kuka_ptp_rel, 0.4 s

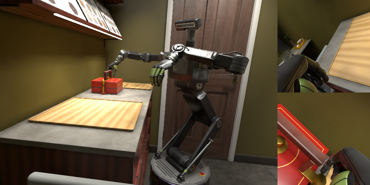R joints 60 86 -55 103 64 -68 45, 465 -507 990, 0 0 -100, 90 -43 0, 17, tips 14 25 124, 17 70 125, 7 45 69, -10 41 63, -21 41 56. L joints 87 67 -76 123 50 -82 69, 503 294 1048, 20 5 -98, -95 -23 -21, 24, tips 15 -27 124, 21 -66 125, 4 -67 126, -12 -66 122, -27 -69 109. Torso joints 408. Base. Camera 1006 1049 1196, -46 -86 -22, -89 46 4

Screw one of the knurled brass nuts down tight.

R: PTP_REL {A1 0.00, A2 0.06, A3 0.00, A4 0.06, A5 0.02, A6 0.02, A7 0.02}
R: GRIP(0.4)
R: SET_thumb({thumb_x -6.6, thumb_y 11.4, thumb_z 0.2})
R: SET_index({index_x 5.9, index_y -11.7, index_z -0.8})
L: PTP_REL {A1 0.01, A2 0.04, A3 0.01, A4 0.06, A5 0.01, A6 -0.02, A7 0.02}
L: GRIP(24.6)
